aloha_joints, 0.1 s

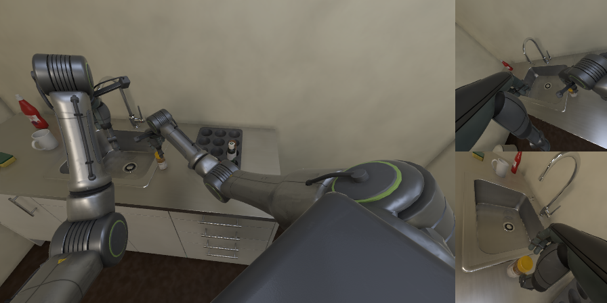R joints 47 8 65 5 -73 10, 848 -213 123, 0 0 -100, 100 1 0, 59, tips 18 18 148, 25 95 150, 5 94 149, -15 95 145, -32 94 130. L joints 63 -19 89 -21 -113 17, 707 -62 384, 0 0 -100, -100 0 0, 114, tips 18 13 147, 25 -124 148, 5 -124 149, -15 -125 145, -33 -123 122. Torso joints 925. Camera 123 -54 749, 56 -46 -69, -63 -78 0
[1.096, -0.334, 1.557, -0.372, -1.971, 0.296, 1.00, 0.018, 0.013, 0.147, 0.025, -0.124, 0.148, 0.005, -0.124, 0.149, -0.015, -0.125, 0.145, -0.033, -0.123, 0.122, 0.813, 0.147, 1.131, 0.095, -1.272, 0.172, 0.52, 0.018, 0.018, 0.148, 0.025, 0.095, 0.150, 0.005, 0.094, 0.149, -0.015, 0.095, 0.145, -0.032, 0.094, 0.130, 0.925]

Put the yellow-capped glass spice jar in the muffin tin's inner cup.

[1.096, -0.334, 1.558, -0.372, -1.971, 0.296, 1.00, 0.018, 0.013, 0.147, 0.025, -0.124, 0.148, 0.005, -0.124, 0.149, -0.015, -0.125, 0.145, -0.033, -0.123, 0.122, 0.803, 0.140, 1.099, 0.088, -1.229, 0.171, 0.36, 0.018, 0.027, 0.148, 0.025, 0.084, 0.150, 0.005, 0.083, 0.149, -0.015, 0.084, 0.145, -0.032, 0.084, 0.130, 0.925]
